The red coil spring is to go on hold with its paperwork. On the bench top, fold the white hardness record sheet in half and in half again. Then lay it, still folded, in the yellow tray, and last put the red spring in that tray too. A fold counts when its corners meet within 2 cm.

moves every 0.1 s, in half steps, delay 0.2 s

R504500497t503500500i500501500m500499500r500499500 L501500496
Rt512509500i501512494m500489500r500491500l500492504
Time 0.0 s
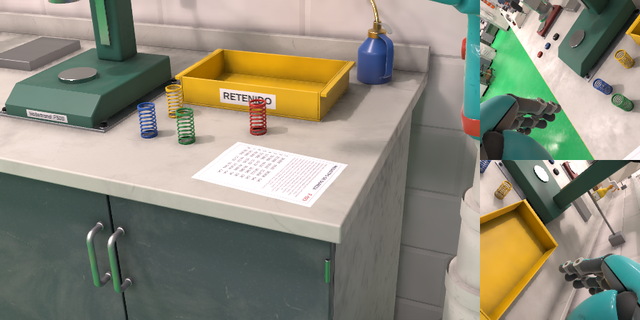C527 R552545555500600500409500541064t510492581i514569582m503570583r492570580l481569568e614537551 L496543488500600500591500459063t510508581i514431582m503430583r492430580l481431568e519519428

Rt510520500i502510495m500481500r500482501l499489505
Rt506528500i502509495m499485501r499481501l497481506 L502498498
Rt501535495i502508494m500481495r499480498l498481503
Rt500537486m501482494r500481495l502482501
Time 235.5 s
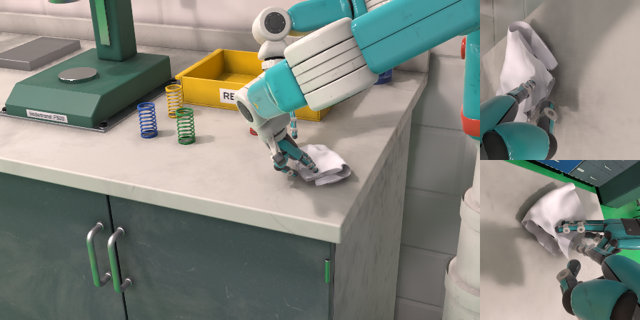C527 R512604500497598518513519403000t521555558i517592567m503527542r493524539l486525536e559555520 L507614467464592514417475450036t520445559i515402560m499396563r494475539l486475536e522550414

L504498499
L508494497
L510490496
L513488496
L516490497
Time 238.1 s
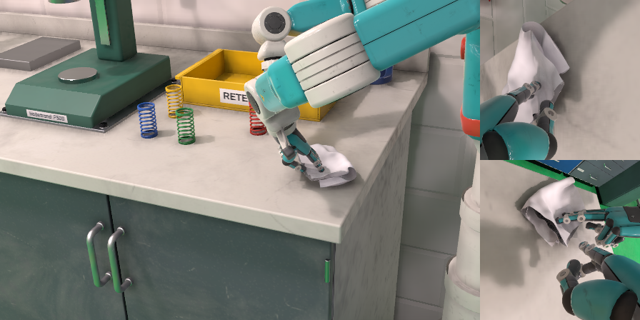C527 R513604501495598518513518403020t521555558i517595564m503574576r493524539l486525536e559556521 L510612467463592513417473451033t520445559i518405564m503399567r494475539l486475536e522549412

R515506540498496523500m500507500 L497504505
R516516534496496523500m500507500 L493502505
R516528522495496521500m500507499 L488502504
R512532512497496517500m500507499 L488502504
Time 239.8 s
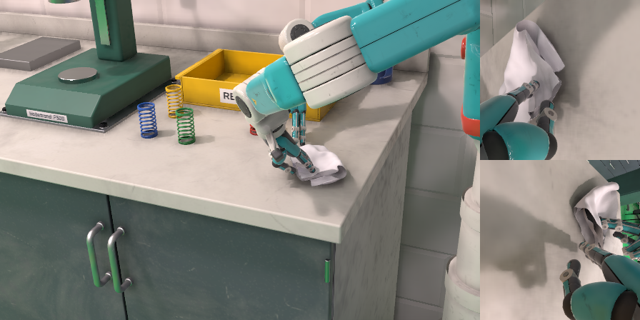C527 R515612509472595514514518403034t521555558i517595564m503602567r493524539l486525536e570562530 L507613468463592513417474451034t520445559i518404563m502397565r494475539l486475536e522550415

hold
R510500486498508500500
R518502473498516500500
R521504466500516500500 L504500499
R519504467500510500500t500500501e507502503
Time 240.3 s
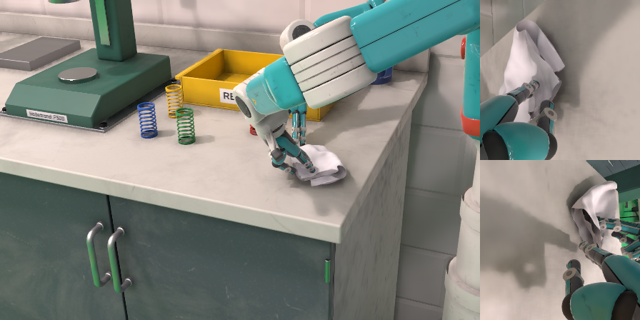C527 R517612506473595515507517402034t521555558i517595564m503602567r493524539l486525536e572563530 L507613468463592513417474451034t520445559i518404563m502397565r494475539l486475536e522550415

R514504473500506500500
R508506485
R505510495
R502510502
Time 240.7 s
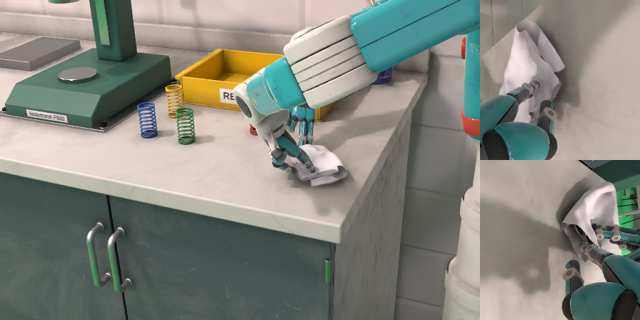C527 R519613501474595516503518402034t521555559i517595564m503601567r493524539l486525536e573563531 L507613468463592513417474451034t520445559i517404563m502398565r494475539l486475536e522550415

R503510504
R503510504
R502508502
hold
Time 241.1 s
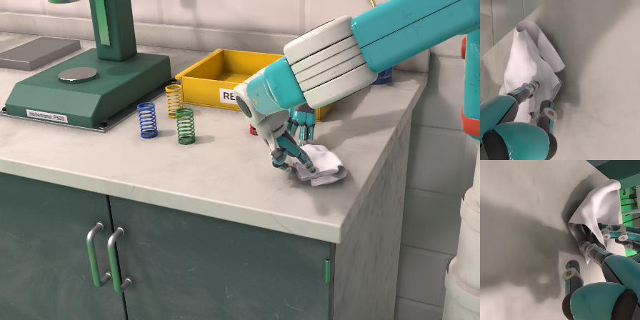C527 R519615502474595515503517401036t521555559i517596562m501604565r493524539l486525536e573564530 L507613468463592513417473451034t520445559i517404563m502398566r494475539l486475536e522550415

hold
R502504500 L504498501
L506494501
L510494500
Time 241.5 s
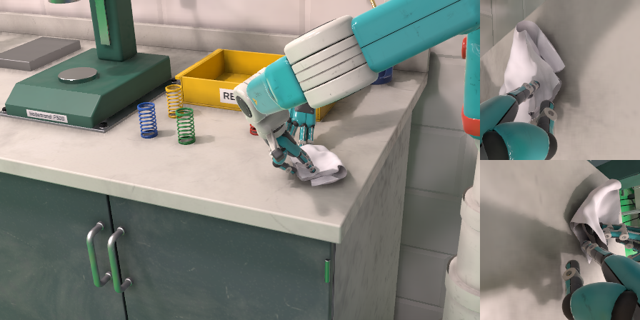C527 R519616502474595515503516401036t521555559i517597561m501604564r493524539l486525536e573564530 L507613468463592513417473451034t520445559i518404563m502398566r494475539l486475536e522550415

L514496498
L516498497
L513498496
hold
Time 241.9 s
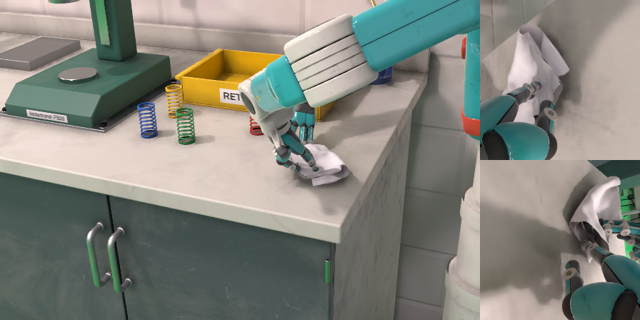C527 R519616502474595515503516401036t521555559i517597561m502604563r493524539l486525536e573564530 L509612468462592513417473451033t520445559i518405564m502399567r494475539l486475536e522549414

hold
hold
L506500501
L510500500
L510500498e497496505
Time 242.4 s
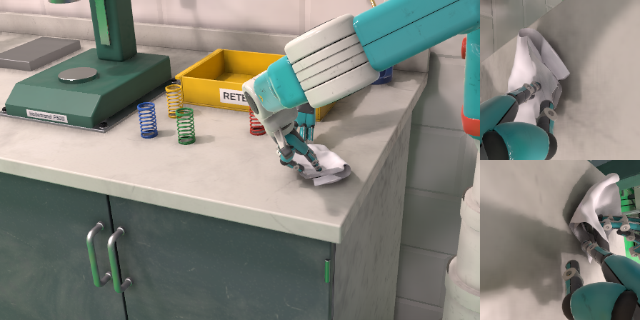C527 R519616502474595515503516401036t521555559i517597561m502604563r493524539l486525536e573564530 L510612468462592513417473451033t520445559i517405564m502399567r494475539l486475536e522549413

L508502499
Ri502498502 L506506499
Ri504499501 L504510497
Ri503499501 L502510498
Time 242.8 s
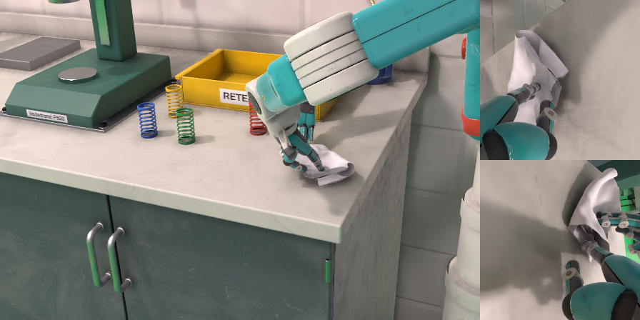C527 R519616502474595515503516401037t521555559i517597561m502605563r493524539l486525536e573564530 L511613468463592513417473451033t520445559i516405564m502399567r494475539l486475536e522549413

Ri504501499 L500510498
Ri505502497
hold
Ri501498502
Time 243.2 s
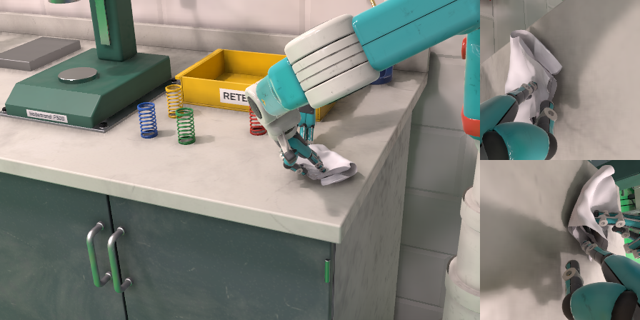C527 R519616502474595515503516401037t521555559i518598560m503605563r493524539l486525536e573564530 L511614468464592513417475450035t520445559i515403561m500397564r494475539l486475536e522549414

Ri499496505
Ri498496505
hold
R502500500
R504494497
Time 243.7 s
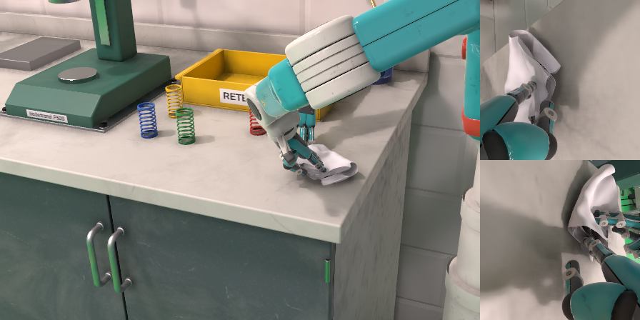C527 R519616502474595515503516401037t521555559i519598560m502605563r493524539l486525536e573564530 L511614468464592514417475450035t520445559i515403561m500397564r494475539l486475536e522550414

R502490498
R501488504
R494482513
R486476527
